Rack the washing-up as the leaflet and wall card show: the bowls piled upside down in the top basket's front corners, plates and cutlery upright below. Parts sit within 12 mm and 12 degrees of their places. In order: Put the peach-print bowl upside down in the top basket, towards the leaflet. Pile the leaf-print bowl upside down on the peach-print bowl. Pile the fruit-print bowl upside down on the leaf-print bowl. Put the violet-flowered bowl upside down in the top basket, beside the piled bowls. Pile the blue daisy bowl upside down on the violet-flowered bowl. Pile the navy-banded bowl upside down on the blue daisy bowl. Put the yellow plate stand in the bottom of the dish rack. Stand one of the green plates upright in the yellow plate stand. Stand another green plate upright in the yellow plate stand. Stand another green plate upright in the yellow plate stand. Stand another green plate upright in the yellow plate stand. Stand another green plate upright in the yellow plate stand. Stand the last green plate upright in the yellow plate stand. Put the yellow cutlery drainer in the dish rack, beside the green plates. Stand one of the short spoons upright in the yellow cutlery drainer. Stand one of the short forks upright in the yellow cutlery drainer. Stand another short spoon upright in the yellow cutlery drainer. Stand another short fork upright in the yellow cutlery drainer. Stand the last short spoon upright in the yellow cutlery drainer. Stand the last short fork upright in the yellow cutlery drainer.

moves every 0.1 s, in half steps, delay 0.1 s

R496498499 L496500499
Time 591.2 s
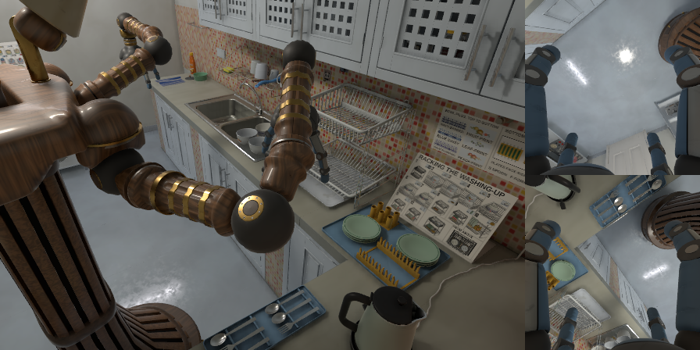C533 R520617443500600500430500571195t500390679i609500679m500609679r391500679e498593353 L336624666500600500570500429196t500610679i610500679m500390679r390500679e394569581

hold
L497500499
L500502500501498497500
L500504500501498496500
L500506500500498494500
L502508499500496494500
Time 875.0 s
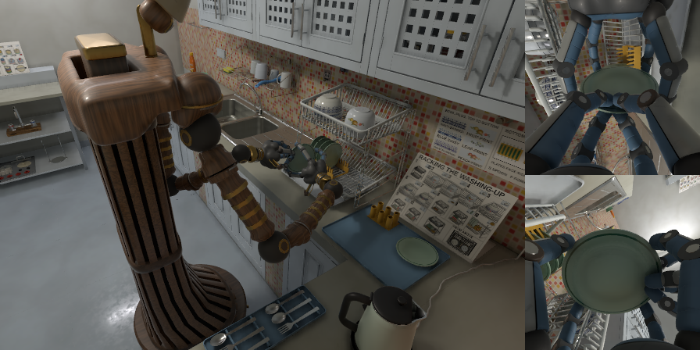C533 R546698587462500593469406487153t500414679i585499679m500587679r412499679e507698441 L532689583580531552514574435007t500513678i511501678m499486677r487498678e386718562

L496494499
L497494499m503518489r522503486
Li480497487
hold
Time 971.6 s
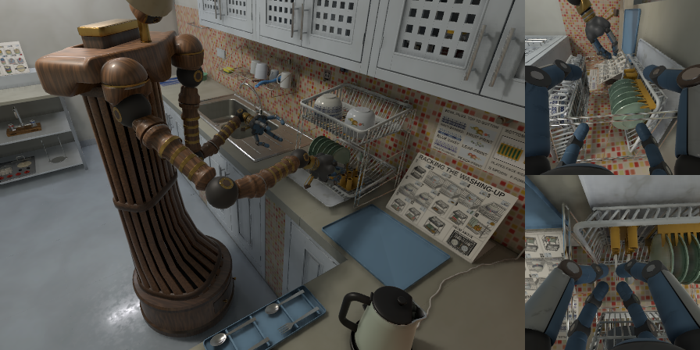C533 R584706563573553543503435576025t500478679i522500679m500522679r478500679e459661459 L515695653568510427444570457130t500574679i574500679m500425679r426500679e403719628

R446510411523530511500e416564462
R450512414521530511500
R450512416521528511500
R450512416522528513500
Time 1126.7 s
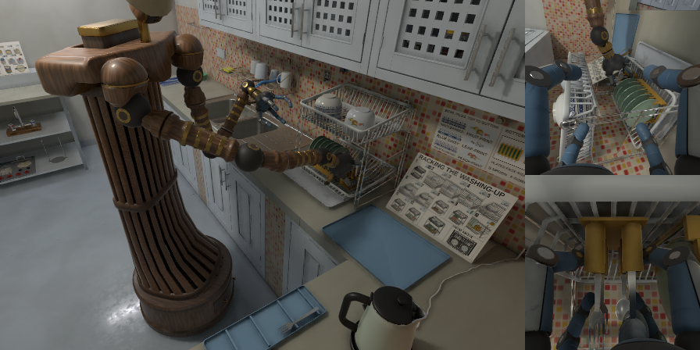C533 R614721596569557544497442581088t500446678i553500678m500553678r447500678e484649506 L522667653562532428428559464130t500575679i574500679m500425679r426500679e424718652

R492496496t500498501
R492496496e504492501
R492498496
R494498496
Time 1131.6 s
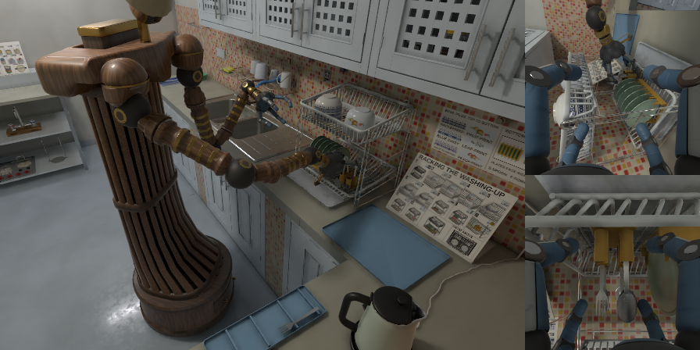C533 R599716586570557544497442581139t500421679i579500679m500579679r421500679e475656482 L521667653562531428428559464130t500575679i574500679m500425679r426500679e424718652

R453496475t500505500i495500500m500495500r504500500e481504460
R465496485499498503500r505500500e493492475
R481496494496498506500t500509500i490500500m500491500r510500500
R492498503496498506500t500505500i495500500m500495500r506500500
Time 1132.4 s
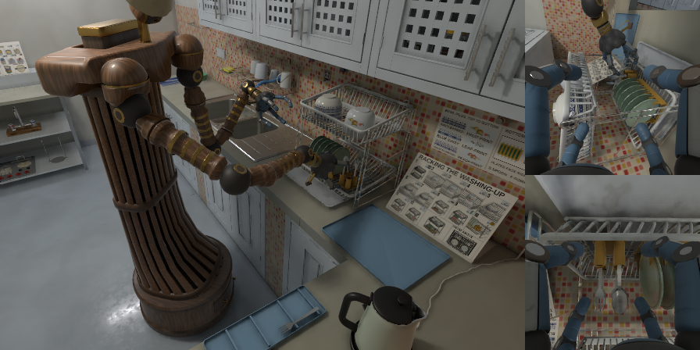C533 R590715583565563542499445583121t500430679i570500679m500570679r429500679e475652477 L522667653562532428428559464130t500575679i574500679m500425679r426500679e424718652

R496498508496498508500t500512500i488500500m500488500r512500500
R496496508496498506500t500512500i488500500m500488500r512500500
R498498507496498506500t500512500i488500500m500488500r512500500
R498498507496498506500t500512500i488500500m500487500r513500500
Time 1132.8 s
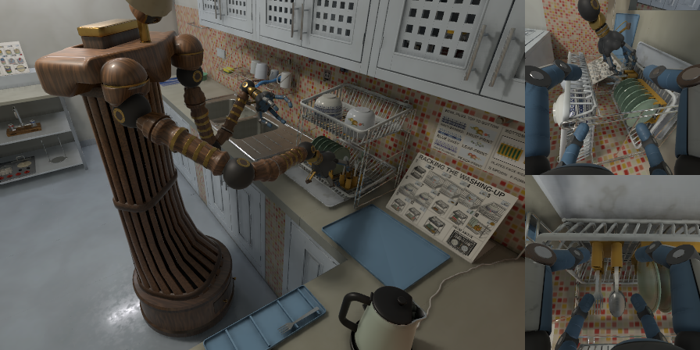C533 R589715584562567541500447585093t500444679i557500679m500557679r443500679e478647479 L522667653562532428428559464130t500575679i574500679m500425679r426500679e424718652

R496496506496500506500t500512500i488500500m500487500r513500500
R496496506496500506500t500512500i488500500m500487500r513500500
R498498507498498505500t500512500i488500500m500487500r513500500
R503498509497498503500t500512500i488500500m500487500r513500500
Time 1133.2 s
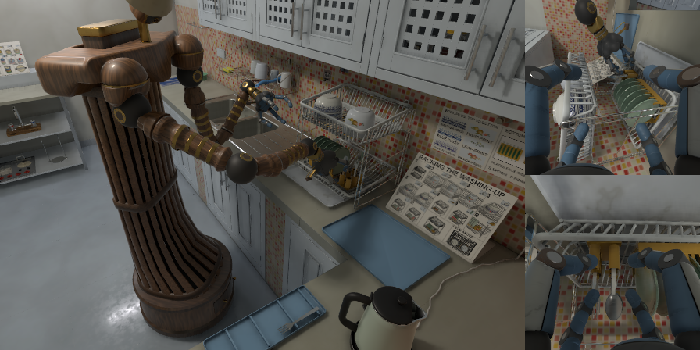C533 R589715586558571540502450587063t500459679i542500679m500542679r458500679e480644482 L521667653562532428428559464130t500575679i574500679m500425679r426500679e424718652

R510498511t500512500i487500500m500487500r513500500
R515496512t500511500i487500500m500488500r513500500
R512498509t500502499i496500498m500495498r505500498
Rt500505498i493500497m500492497r508500497
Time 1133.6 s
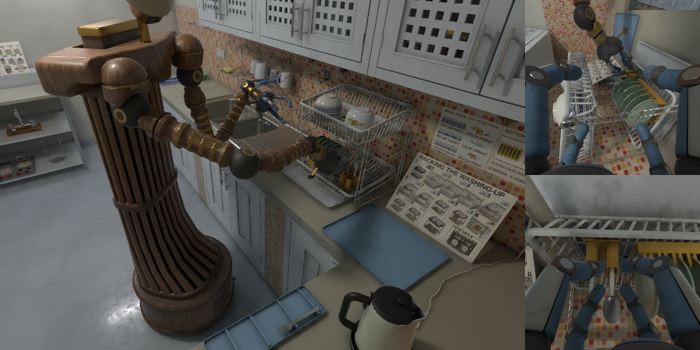C533 R592715589557572539502451587034t500474679i528500679m500528680r473500680e482643487 L522667653562532428428559464130t500575679i574500679m500425679r426500679e424718652

Rt500501500i499500499m500498499r502500499
Rt500504499i495500499m500495499r505500499
Rt500503499i495500499m500496499r505500499
hold
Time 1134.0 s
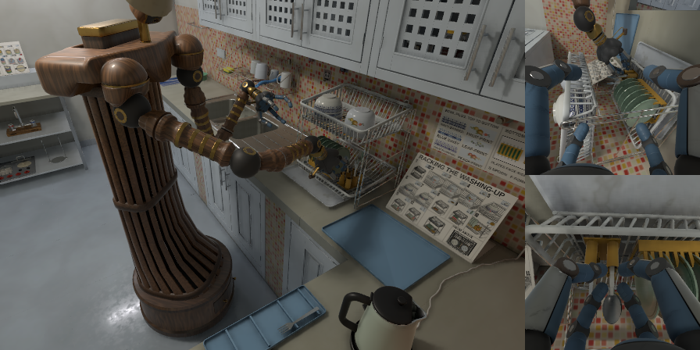C533 R593715589557572539502451587027t500476678i524500677m500523678r477500678e482643487 L521667653562532428428559464130t500575679i574500679m500425679r426500679e424718652

Rt500500502i500500502m500502502r498500502
Rt500499500i501500500m500499500r500500501
R497498499t500499502i502500502m500503502r496500502
hold
R497498499
hold
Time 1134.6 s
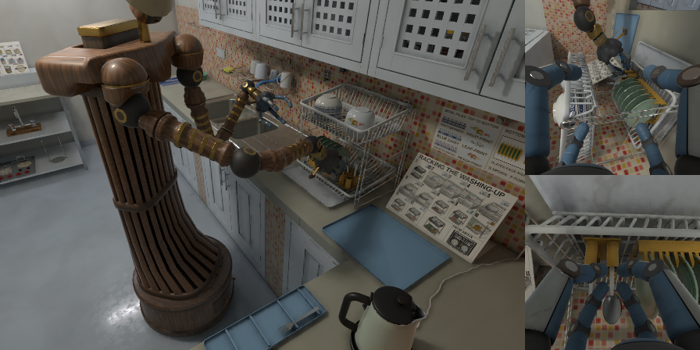C533 R593715589557572539502451587027t500477679i524500679m500523679r477500679e482643487 L522667653562532428428559464130t500575679i574500679m500425679r426500679e424718652

R500498500
R506500504
R513500508500502500500
R514500510
R514500510500502500500
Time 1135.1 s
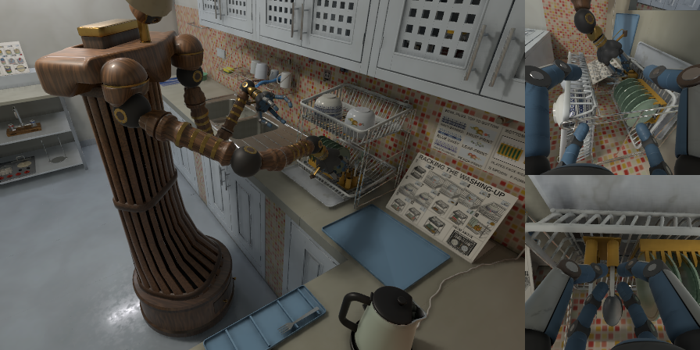C533 R595716590557572539502451587027t500477679i524500679m500523679r477500679e483643491 L522667653562532428428559464130t500575679i574500679m500425679r426500679e424718652

R514498510e510492528
R512498509
R511496507
R511496507
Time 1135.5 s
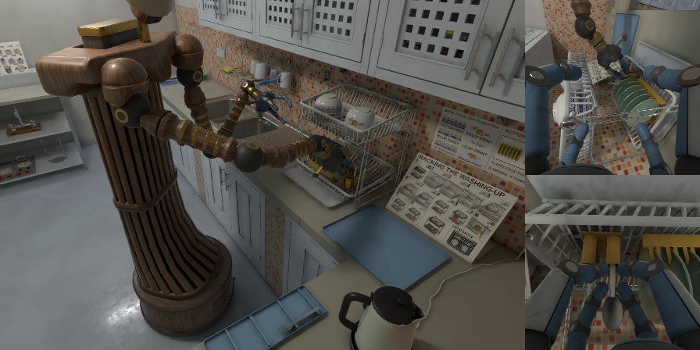C533 R599716593557572538503451587027t500477679i524500679m500523679r477500679e485642495 L522667653562532428428559464130t500575679i574500679m500425679r426500679e424718652

hold
hold
R497496499
hold
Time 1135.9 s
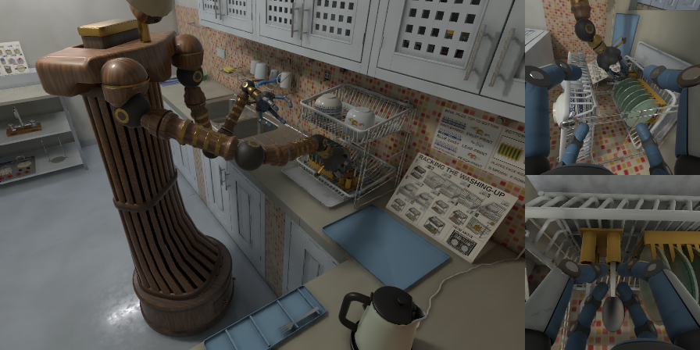C533 R600716594557572538503451587027t500477679i524500679m500523679r477500679e485641496 L521667653562532428428559464130t500575679i574500679m500425679r426500679e424718652

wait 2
R500498500t500504500i497500500m500497500r503500500
Rt500506500i495500500m500495500r505500500
Rt500506500m500495500r505500500
Rt500506500i495500500m500494500r506500500
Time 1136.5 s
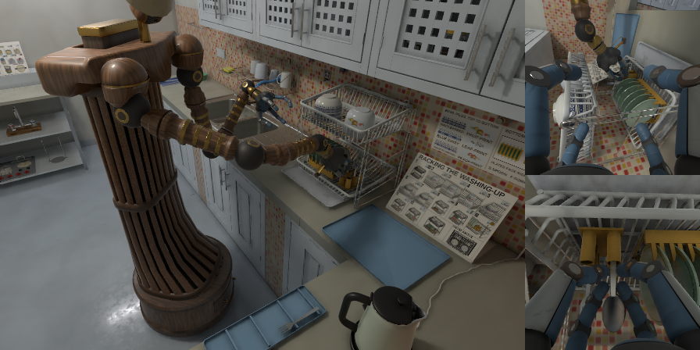C533 R601716594557572538503451587018t500482679i520500679m500520679r480500679e486641497 L522667653562532428428559464130t500575679i574500679m500425679r426500679e424718652

Rt500506500i495500500m500494500r506500500
Rt500506500i495500500m500494500r506500500
Rt500506499i494500499m500499499r507500499
Rt500506499i494500499r506500499
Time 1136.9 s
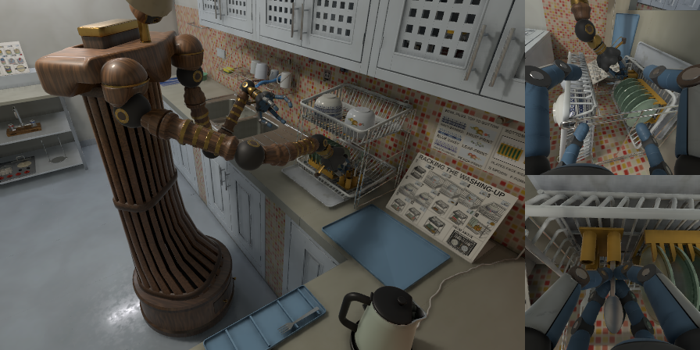C533 R601716594557572538503451587006t500489680i515500679m500515680r485500680e486641497 L521667653562532428428559464130t500575679i574500679m500425679r426500679e424718652

Rt500502499i497500499m500497499r503500498
Rt500504497i493500496m500491496r507500495
hold
Rm500493497
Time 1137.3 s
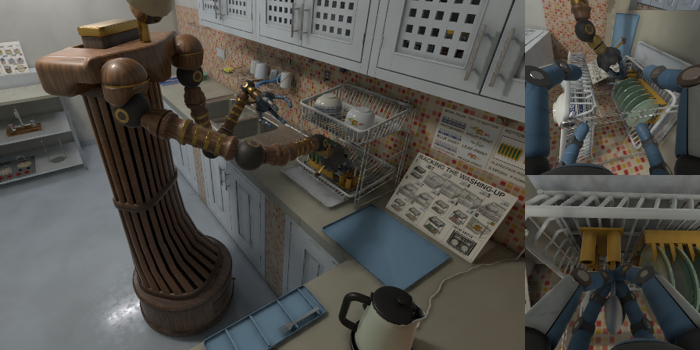C533 R601716594557572538503451587003t500490678i514500679m500513678r486500679e486641497 L522667653562532428428559464130t500575679i574500679m500425679r426500679e424718652

R496496499i495500497m500495498
Rr507500497
R496498499
hold
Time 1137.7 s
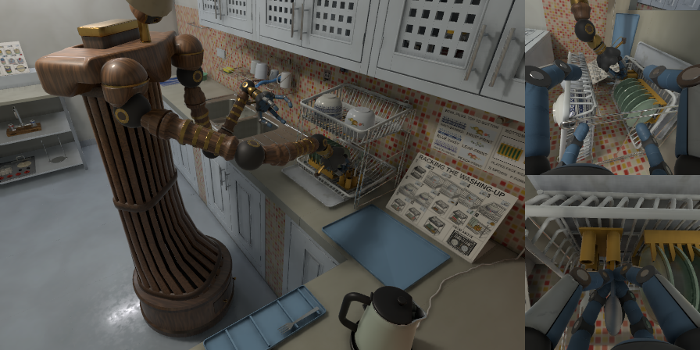C533 R600716594557572538503451587003t500490678i514500679m500512679r486500679e486641497 L521667653562532428428559464130t500575679i574500679m500425679r426500679e424718652

hold
hold
R497498499
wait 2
R496496499502510499500
R492492501504518499500
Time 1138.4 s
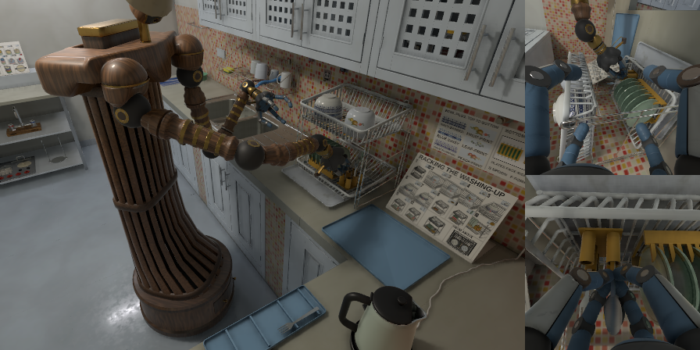C533 R600716594559572537506451587003t500490678i514500679m500512679r486500679e485642497 L522667653562532428428559464130t500575679i574500679m500425679r426500679e424718652

R491492503503522497500
R494492500503524497500
R494496500504524499500m499495497r507499496
R494496500506524500500e501512519
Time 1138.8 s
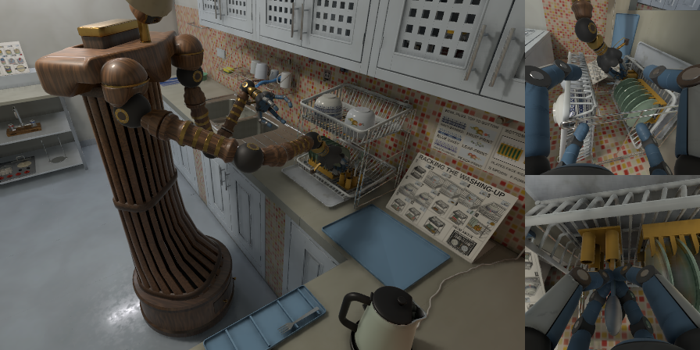C533 R599715594565571528520448583002t500490678i514500679m500512679r487500679e484645498 L521667653562532428428559464130t500575679i574500679m500425679r426500679e424718652

R493498498506526500500
R494498496506526498500
R495500498508522497500
R497500497508518497500
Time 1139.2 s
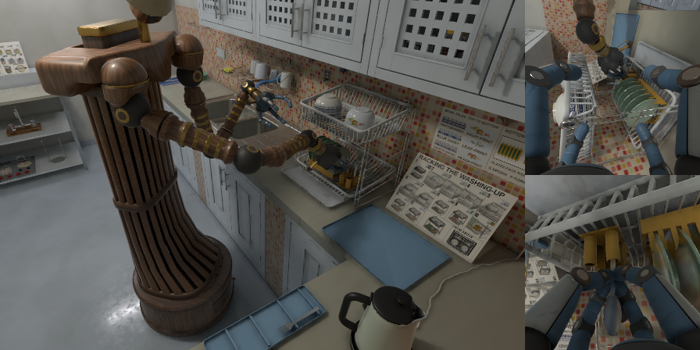C533 R599715594570569519535444575002t500490678i514500679m500512678r487500679e484649501 L521667653562532428428559464130t500575679i574500679m500425679r426500679e424718652

R494506494509510495500
R494506494508504493500i496500498m500496498r505499497
R495502493t500501499i499500499m500499499r502500499
Rt500499500i501500500m500501500r499500500
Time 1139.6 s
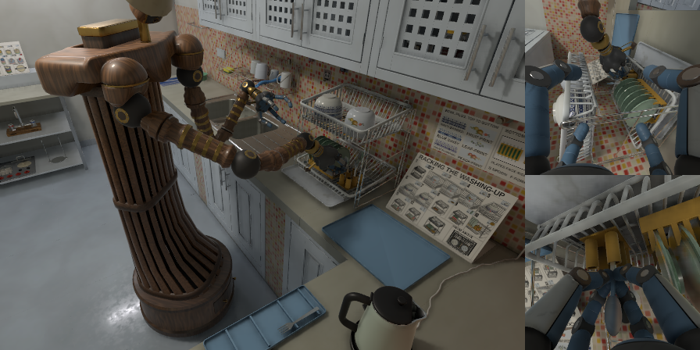C533 R598716593573566519537439570003t500490678i514500679m500512678r486500679e482653499 L521667653562532428428559464130t500575679i574500679m500425679r426500679e424718652

R497498499502500499500t500498500i501500500m500501500r499500500
Rt500498500i502500500m500502500r498500500
R497496499t500497500i503500500m500503500r498500500
Rt500493500i506500500m500506500r494500500
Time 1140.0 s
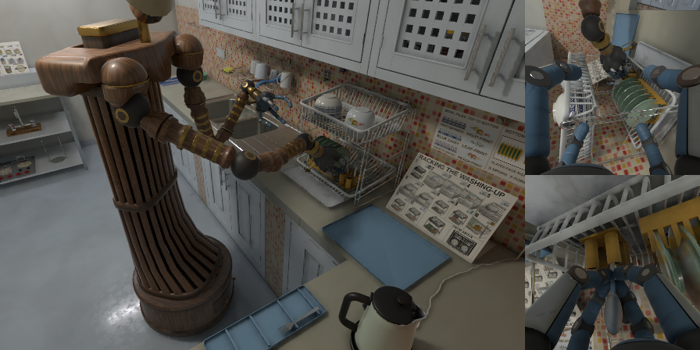C533 R598716593573566520537439570007t500487678i516500679m500514678r484500679e481653499 L522667653562532428428559464130t500575679i574500679m500425679r426500679e424718652

Rt500488500i511500500m500511500r490500500
Rt500484500i515500500m500516500r485500499
Ri511500501m500512501r489500500
Ri506500501
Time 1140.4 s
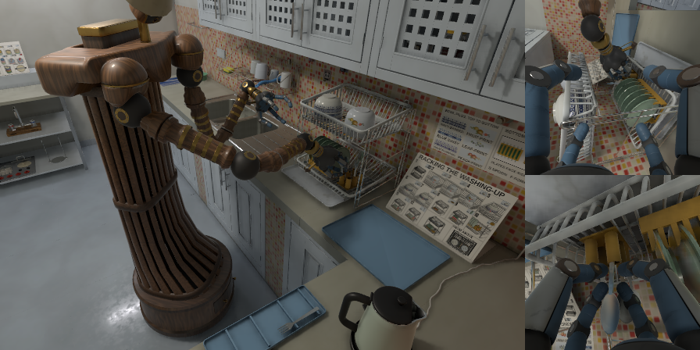C533 R598716593573566520537439570036t500472678i529500679m500528678r472500678e481653499 L522667653562532428428559464130t500575679i574500679m500425679r426500679e424718652

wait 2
Rr499500500
hold
R497498499
R495498498
R481498494
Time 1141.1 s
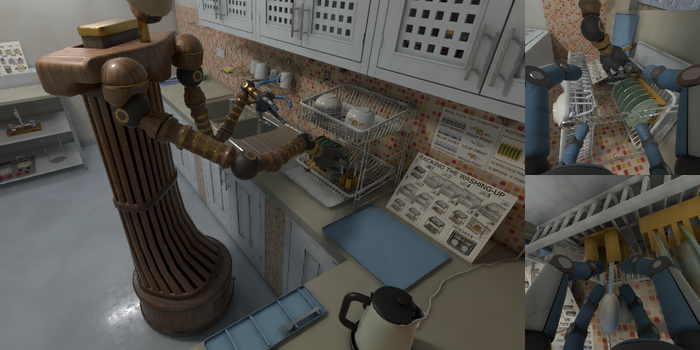C533 R598716593573566520537439570041t500470678i531500679m500530679r469500679e481653499 L522667653562532428428559464130t500575679i574500679m500425679r426500679e424718652

R467498491e492506477
R462498488e490506474
R464496488499498498500i498500499m500499499r501500499e490506474
R471498489501490496500i499500500m499500500r501500500
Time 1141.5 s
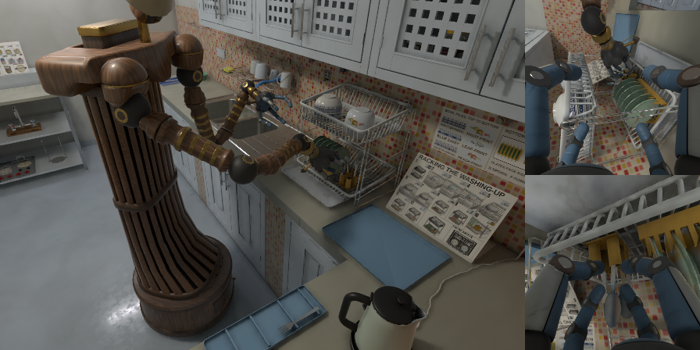C533 R591716591573565520536438570041t500470678i531500679m500530679r469500679e479655493 L521667653562532428428559464130t500575679i574500679m500425679r426500679e424718652

R480500486501482496500t500501501i498500500m500499500r502500501
R491502482499476492500t500502499i496500498m500496499r503500499
R499500481500470489500t500501500i498500500m500498500r501500500
R500502483502468489500t500502499i496500499m500497499r503500499
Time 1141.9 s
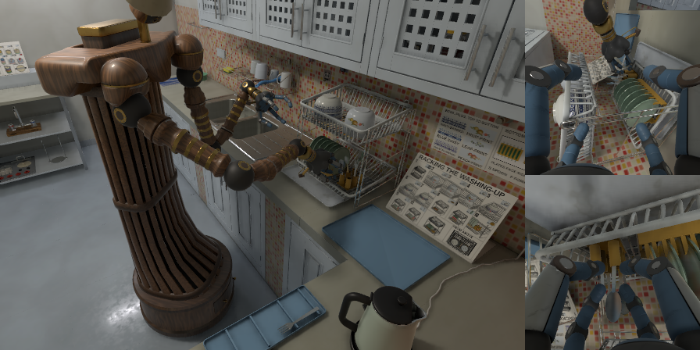C533 R589716588572561533519437575036t500471678i527500678m500527678r472500678e476655483 L521667653562532428428559464130t500575679i574500679m500425679r426500679e424718652

R500500483502468489500t500503499i495500498m500496498r505500498
R501502480500466489500t500500501i501500500m500501500r499500500
R503500480500466489500t500501500i497500499m500497499r503500499
R504500482502468489500t500500501i501500502m500501502r499500502
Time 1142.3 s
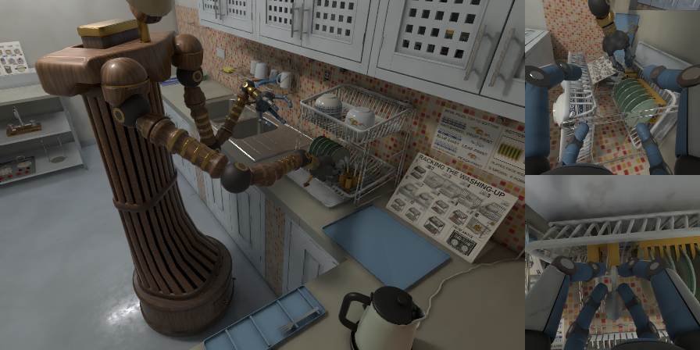C533 R590717585567554550494436577034t500472679i526500678m500526678r474500678e475649475 L521667653562532428428559464130t500575679i574500679m500425679r426500679e424718652

R502500482502468489500i500500501m500501500r500500501
R504500482501468491500t500503499i497500499m500497499r503500499
R506500483501470491500t500503500i499500500m500498500r502500500
R509496495500480494500t500502499i496500498m500497499r504500498
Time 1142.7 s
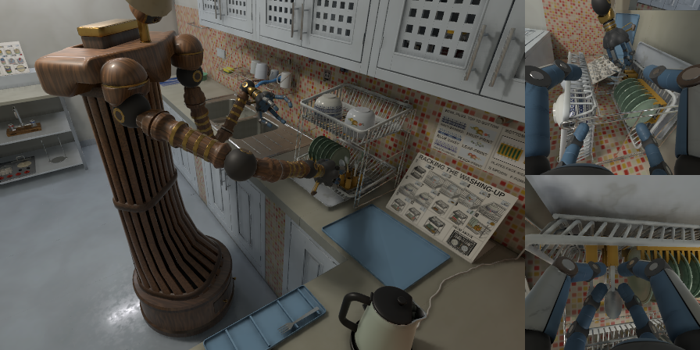C533 R591718582558548566471437572030t500475678i524500678m500524677r476500678e481633476 L522667653562532428428559464130t500575679i574500679m500425679r426500679e424718652

R508494504499488496500t500500501i500500501m500501501r500500501
R504494505t500501500i499500500m500499500r501500500
Rt500503499i496500499m500497499r504500499
Rt500501500i500500501m500501500r499500500
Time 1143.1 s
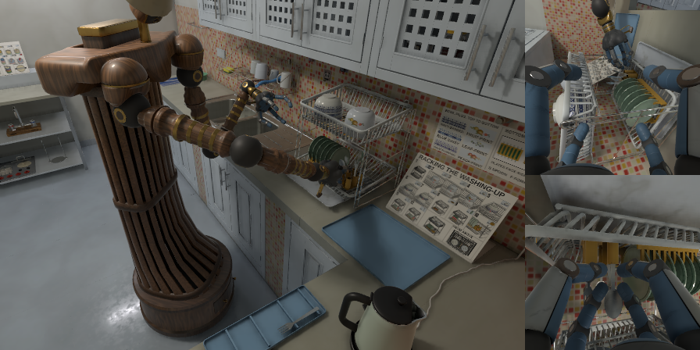C533 R592717583555548568467438571027t500476678i522500678m500523678r477500678e484627480 L522667653562532428428559464130t500575679i574500679m500425679r426500679e424718652

Rt500503499i496500499m500497499r504500499
R498500501t500498501i503500501m500503501r497500501
R502500510500506500500t500499501m500501502
R504502518503512501500r498500501
